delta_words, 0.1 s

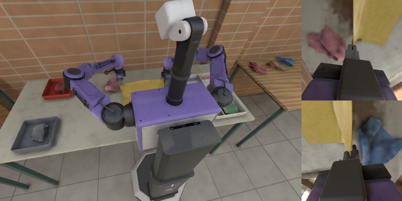R 153 802 886, 0 100 -1, -21 1 98, 6. L -211 749 808, 0 100 0, 21 0 -98, 2. Base. Camera 1667, 2 76 65, 100 -3 0

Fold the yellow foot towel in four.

R left 1 down 5 away 4 tipaway 0 close 2 L left 1 down 4 away 4 tipaway 0 close 2 B500500500
